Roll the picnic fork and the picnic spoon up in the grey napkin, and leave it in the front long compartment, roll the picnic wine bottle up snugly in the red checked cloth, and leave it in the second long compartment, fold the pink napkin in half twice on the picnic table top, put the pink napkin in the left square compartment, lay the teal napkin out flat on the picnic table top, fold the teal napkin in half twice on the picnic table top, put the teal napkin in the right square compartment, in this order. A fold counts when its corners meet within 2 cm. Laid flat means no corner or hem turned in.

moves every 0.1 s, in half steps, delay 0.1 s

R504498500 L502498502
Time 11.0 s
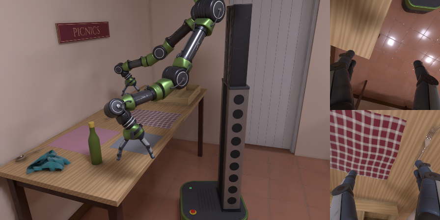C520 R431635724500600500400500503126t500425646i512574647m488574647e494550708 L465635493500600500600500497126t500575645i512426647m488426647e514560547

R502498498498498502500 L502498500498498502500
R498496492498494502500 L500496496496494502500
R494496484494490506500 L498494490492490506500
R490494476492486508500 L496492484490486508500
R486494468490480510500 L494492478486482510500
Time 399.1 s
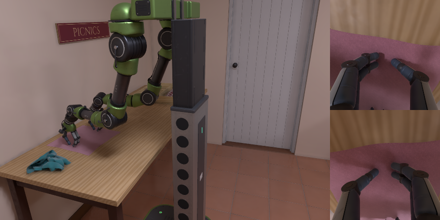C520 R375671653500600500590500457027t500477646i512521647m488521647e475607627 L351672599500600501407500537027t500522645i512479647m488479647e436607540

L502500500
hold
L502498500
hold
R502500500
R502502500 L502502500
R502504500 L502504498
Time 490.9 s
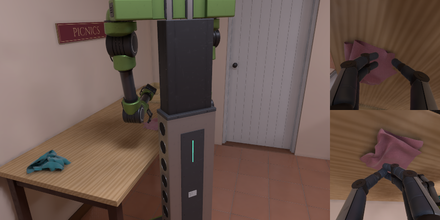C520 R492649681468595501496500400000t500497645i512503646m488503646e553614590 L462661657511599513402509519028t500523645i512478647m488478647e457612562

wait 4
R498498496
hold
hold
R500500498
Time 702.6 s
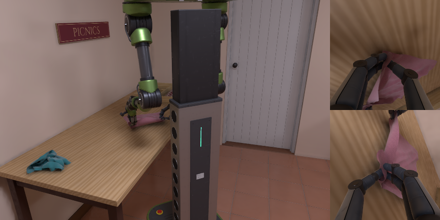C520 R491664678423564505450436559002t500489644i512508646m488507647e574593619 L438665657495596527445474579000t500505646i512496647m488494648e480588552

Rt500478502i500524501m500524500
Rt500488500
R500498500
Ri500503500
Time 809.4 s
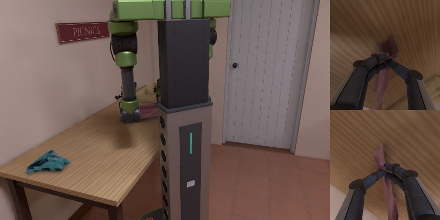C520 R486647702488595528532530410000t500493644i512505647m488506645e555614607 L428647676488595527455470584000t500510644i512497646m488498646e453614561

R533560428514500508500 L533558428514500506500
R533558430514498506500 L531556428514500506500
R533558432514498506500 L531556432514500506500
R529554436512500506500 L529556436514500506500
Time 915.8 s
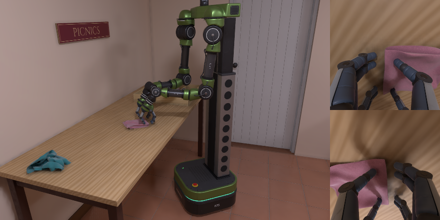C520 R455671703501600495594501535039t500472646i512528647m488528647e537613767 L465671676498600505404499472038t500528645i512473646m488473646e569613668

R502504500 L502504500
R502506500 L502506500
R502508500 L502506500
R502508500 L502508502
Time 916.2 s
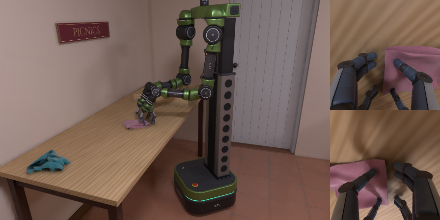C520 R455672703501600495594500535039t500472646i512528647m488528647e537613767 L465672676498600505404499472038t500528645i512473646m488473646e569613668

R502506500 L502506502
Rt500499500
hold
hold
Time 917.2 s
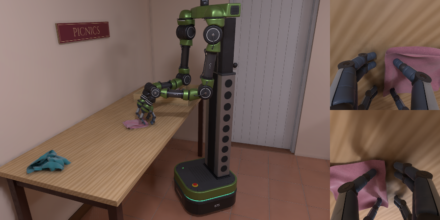C520 R455672702503600495594499535038t500472645i512528647m488528647e536613766 L465673676499600506404501472037t500527645i512472647m488473646e567613668

R502506502504500492500 L504506502502500492500
Rt500498501
Lt500503501
hold
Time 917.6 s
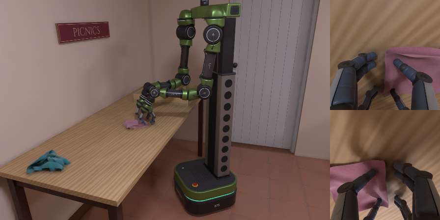C520 R455672702506600496594496535038t500472645i512528647m488528647e535613765 L465672676502600506404503472038t500528645i512472647m488473646e566613668

R504506502t500497501
Lt500502502
Rt500497501
Lt500503502
Rt500499501i500498500m500498500 Lt500500501i500503500m500501501
R500506500t500504501i500495500m500495500 L500506500t500495500i500506499m500504500
R496506498 L496506498t500494500
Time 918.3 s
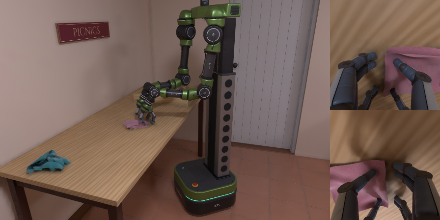C520 R455672702506600496594496535036t500473645i512526647m488526647e535613765 L465672676502600506404503472035t500527646i512474647m488474647e566613668

R492506498t500504500i500495500m500495500 L492506498t500494500i500506500m500505500
R492506498t500505500i500495500m500495500 L492506498t500494500i500505500m500505500
R492506498t500504500i500495500m500495500 L492506498502500498500t500495500i500504500
R492504498t500503501i500495500m500495500 L492506496t500495500i500505500m500505500
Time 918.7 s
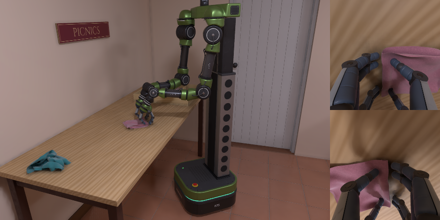C520 R453672702506600497594496535023t500480645i512520647m488520647e533613764 L463672675502600506404504472022t500519645i512481647m488480647e564613668

R490504498t500503501i500495500m500495500 L492504496t500496500i500505500m500505500
R490504498t500503501i500495500m500495500 L492504496t500496500i500505500m500505500
R492504498t500503501i500495500m500495500 L494504498t500497501i500505500m500505500
R496504500500500500500t500503501i500495500m500494500 L496506498t500497501i500505500m500505500
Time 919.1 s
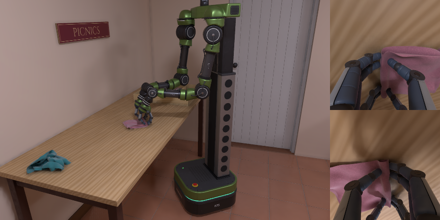C520 R451672701506600497594495535013t500486645i512515647m488516647e532613763 L461673675502600507404504472011t500513645i512486647m488485647e562613668

Rt500503501i500495500m500493499 Lt500497501i500505500m500505500
R500506502t500504501i500494500m500492499 L502506500t500496501i500506500m500506500
Rt500499500i500493499m500497498 Lt500496500m500507499
Ri500492499 L504506500t500500499i500506499m500508499
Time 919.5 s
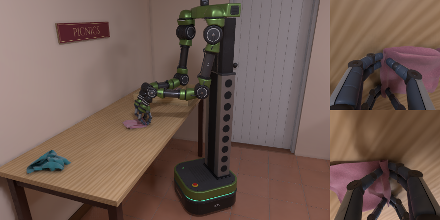C520 R451672701506600496594496535011t500487646i512513648m488516648e532613763 L460672675502600507404504472004t500510646i512490647m488487648e562612668

Ri500491498m500497498 Lt500501499i500507499
Ri500496498 Li500507499m500503499
Rt500505498i500493497m500494498 Li500506499
Rt500510497i500490496m500490497 Lt500500501i500507499
Rt500513495i500487495m500488496 Lt500497499i500504498m500506498
Lt500492496i500507496m500510496
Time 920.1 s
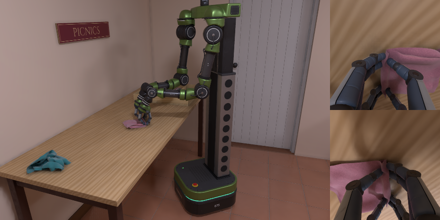C520 R451673701506600496594495535006t500489644i512510647m488513646e532613763 L460672675502600507404504472004t500513646i512494647m488488648e562612668

Lt500487494i500511495m500514495
Li500511495m500513495
Lt500488495
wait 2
R500498502 L502500498
R500492502500500502500 L500492498498500502500
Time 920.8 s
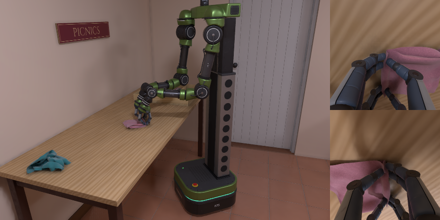C520 R451673701506600496594495535004t500490644i512509647m488513646e532613763 L461673675502600507404504472001t500511644i512494646m488492647e562612668

R498482502498500506500i500490495 L498482498498500504500
R498474500498500508500 L498474498496500508500
R498466500498500510500 L498468496496500508500
R498464500498500508500 L498466496496500510500
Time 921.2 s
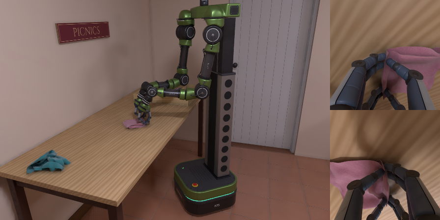C520 R450669701503600496594499535000t500491643i512506646m488509645e533613763 L460669674499600505404501472001t500511645i512494647m488493646e563613668

R496464500496500508500 L496466496496500508500
R494466500496500508500 L496466496496500508500
R494470500498500508500 L498468498496500508500
R496472500498500508500 L498470498498498508500
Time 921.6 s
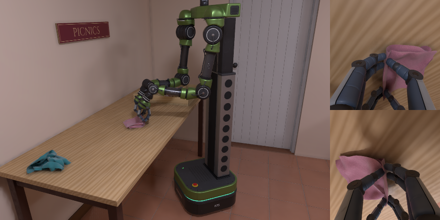C520 R449663701498600494594504535000t500491643i512506646m488509645e534613764 L459664674494600503404495472001t500511645i512494647m488493646e565613668

R498480500 L500478498
hold
L502496500
hold
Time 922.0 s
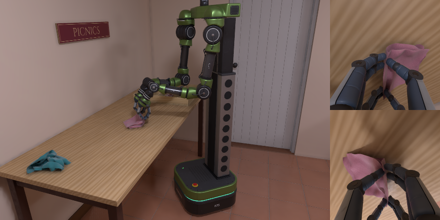C520 R449661700496600493594506535000t500491643i512506646m488509645e535613765 L458661674492600503404493472001t500511645i512494647m488493646e565613668

hold
R500492500500500502500 L500492500498502502500
R498484500498500504500 L498484498498502504500
R496472498498500506500 L494474496498502506500
R492462498496500506500 L490466496498500508500
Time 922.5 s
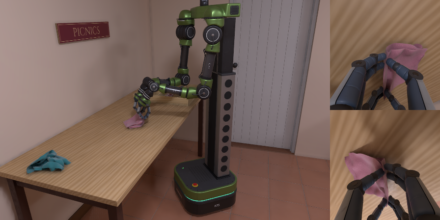C520 R448659700494600492593508535000t500491643i512506646m488509645e535613765 L458659673490600502404491472001t500511645i512494647m488493646e566613668

R490454496496500508500 L486456494498500508500
R486448494496500510500 L482450494498502510500
R484444492494500512500 L482446492498502512500
R482444492494500512500 L482446492498502512500
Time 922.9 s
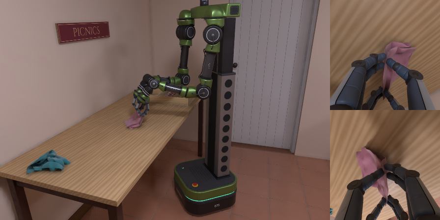C520 R446651699489599490593514534000t500491643i512506646m488509645e535613765 L455651672485599501405486473001t500511645i512494647m488493646e565613668

R480444494494500510500 L482446492498500512500
R478446492496500510500 L480446492496500510500
R476446492496500510500 L478446492496500510500
R474446490496500510500 L476444492496500510500
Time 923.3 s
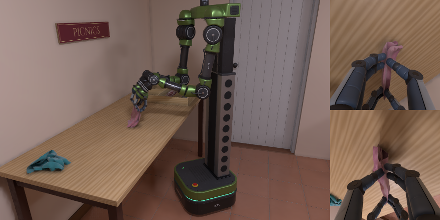C520 R442642698483598487592521534000t500491643i512506646m488509645e533613763 L451643671479598500406480474001t500511645i512494647m488493646e563613668

R476446492496502510500 L476444494496498512500
R480444492498502510500 L480444496496498512500
R488444496498502510500 L486442498496500510500
R494444498498500510500 L490440498498500508500
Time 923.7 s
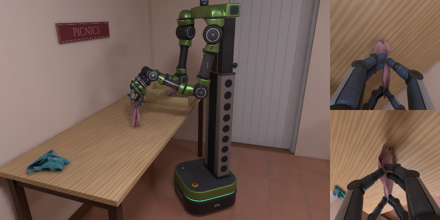C520 R438633696477596486591526533000t500491643i512506646m488509645e530612761 L447634670473596498407473474001t500511645i512494647m488493646e560612668

R496442498498500508500 L492440498498500508500
R496440498498500508500 L494440498
R496440496498500506500 L496440498498500506500
R498442496498500506500 L496440498498500506500
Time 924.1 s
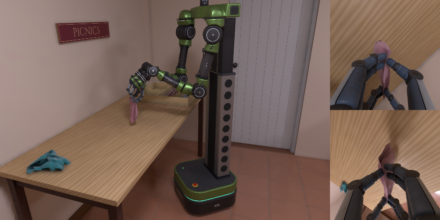C520 R437623696473595485589531533000t500491643i512506646m488509645e529612760 L446624670469595497408469474001t500511645i512494647m488493646e557612669

R498444496498500506500 L498444498498498506500
R500448498 L502450500498498506500
R502458500498500504500 L504460500
R504470502 L504470500498500504500
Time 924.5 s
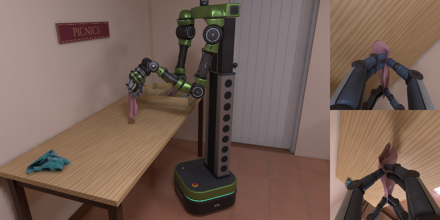C520 R436615695470594484589533532000t500491643i512506646m488509645e526611758 L445615669466594496410466473001t500511645i512494647m488493646e555611669

R504482502 L502480500
hold
R502496500
hold
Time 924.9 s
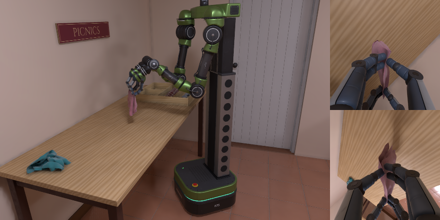C520 R436613696470594483588534532000t500491643i512506646m488509645e526611757 L445613669465594495410465474001t500511645i512494647m488493646e554611669

hold
hold
hold
hold
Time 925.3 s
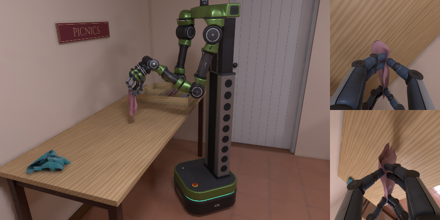C520 R436613696470594483588534532000t500491643i512506646m488509645e526611757 L445613669465594495410465474001t500511645i512494647m488493646e554611669

hold
hold
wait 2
B500499499
B500495492
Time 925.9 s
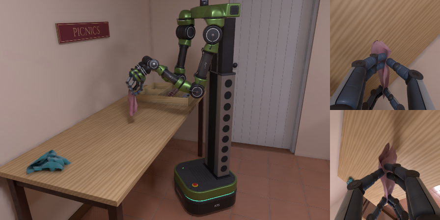C520 R436613696470594483588534532000t500491643i512506646m488509645e526611758 L445613669465594495410465474001t500511645i512494647m488493646e554611669

B501487480
B501478468
B501470457
B501463446
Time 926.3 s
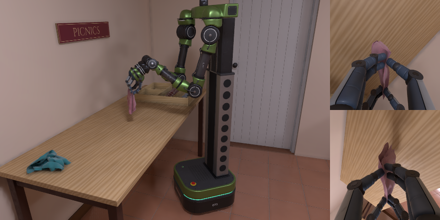C520 R432613711469594486590534526000t500491643i512506646m488509645e526611770 L439613684465594498408465480001t500511645i512494647m488493646e546611680

B501457438
B500453432
B500450427
B500449424
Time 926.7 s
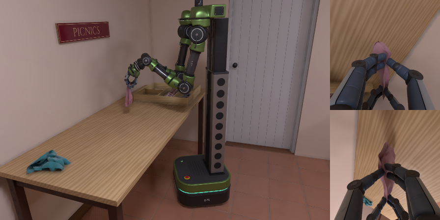C520 R427613760467594492594534508000t500491643i512506646m488509645e531611800 L428613732465594505406465499001t500511645i512494647m488493646e532611707

B500449424
B500450426
B500453430
B500457437
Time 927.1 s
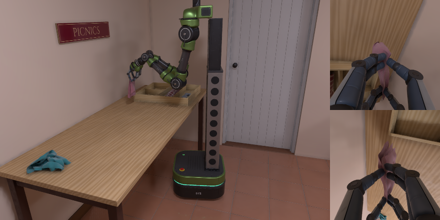C520 R433613815466594499593534486000t500491643i512506646m488509645e543611830 L428613788467594512408465520000t500511645i512494647m488493646e523611739

B501462445
B501469454
B501477465
B501485477
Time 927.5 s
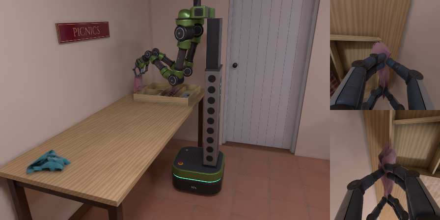C520 R444613852466594505590534471000t500491643i512506646m488509645e554611847 L435613826469594517413465534000t500511645i512494647m488493646e522611760

B501493489
hold
hold
hold
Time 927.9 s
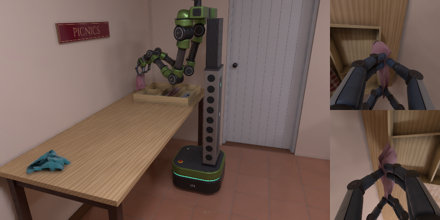C520 R447613858466594506589534469000t500491643i512506646m488509645e555611849 L437613832470594518414465537000t500511645i512494647m488493646e521611763

hold
hold
hold
hold
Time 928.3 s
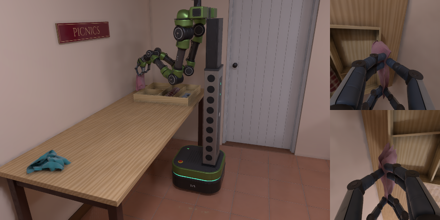C520 R447613858466594506589534469000t500491643i512506646m488509645e555611849 L437613832470594518414465537000t500511645i512494647m488493646e521611763

hold
hold
hold
R500504498 L502504498
